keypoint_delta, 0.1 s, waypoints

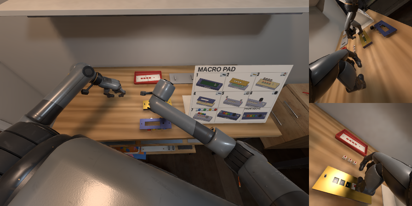R 30 553 415, -1 100 2, 10 -1 99, 9, tips 17 29 108, 25 64 109, 6 44 75, -13 40 67. L -217 546 415, 0 100 0, -97 0 -25, 10, tips 17 -28 107, 26 -65 109, 6 -43 74, -13 -40 66. Head 22 56. Camera 596, 0 83 56, 100 0 0

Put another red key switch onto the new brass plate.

R498502520494500496494500505t501499500i500499500m500500500r500500499 L500500500504500501496500499t500500500i500499500m500500499r500500499 E498500
